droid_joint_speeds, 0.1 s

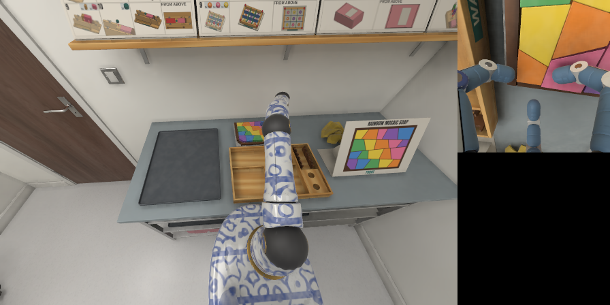R joints 4 68 -29 48 23 70 -3, 661 -180 49, -4 -7 -100, 93 -36 -1, 49, tips 0 -33 134, 27 17 133, -28 16 133. Torso joints 587. Base. Camera 15 146 743, 61 -4 -79, -6 -100 0

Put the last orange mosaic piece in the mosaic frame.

[0.02, -0.10, -0.01, -0.03, -0.03, 0.12, -0.01, 0.66, 0.000, 0.000, 0.000, 0.000, 0.000, 0.000, 0.000, 0.000, 0.000, 0.000, 0.000, 0.000, 0.00]
